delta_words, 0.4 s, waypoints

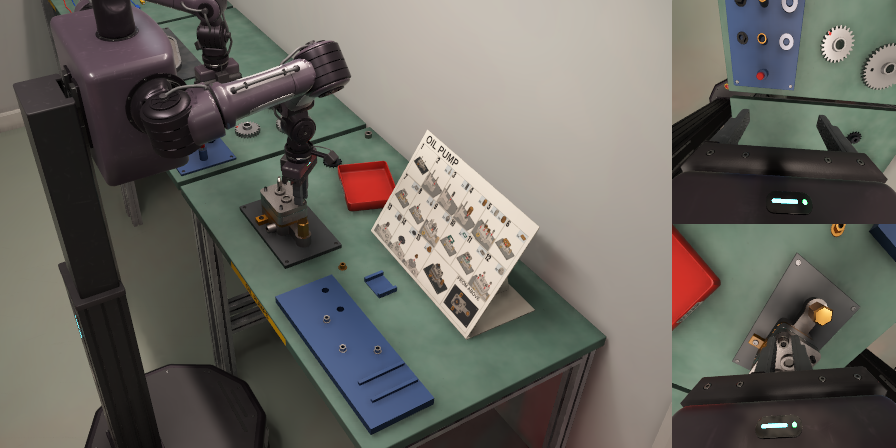R -91 1172 1535, 0 100 0, -36 0 -93, 21. L -317 1085 1839, 0 100 0, 87 0 49, 98. Base. Camera 1256, 0 63 77, 100 0 0

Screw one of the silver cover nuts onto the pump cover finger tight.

R right 0 ccw 1 close 21 L right 0 tipaway 0 B500500500
